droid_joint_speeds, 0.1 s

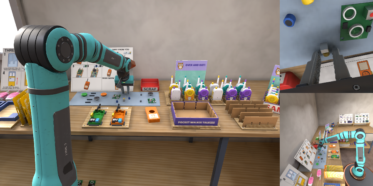R joints -41 6 109 8 44 -19, 577 483 19, 21 31 -93, -83 56 0, 23. Base. Camera 97 -479 523, 47 77 -43, 85 -53 -2

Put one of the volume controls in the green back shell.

[-0.01, 0.01, -0.02, -0.01, 0.03, 0.02, 0.93, 0.000, 0.000, 0.00]
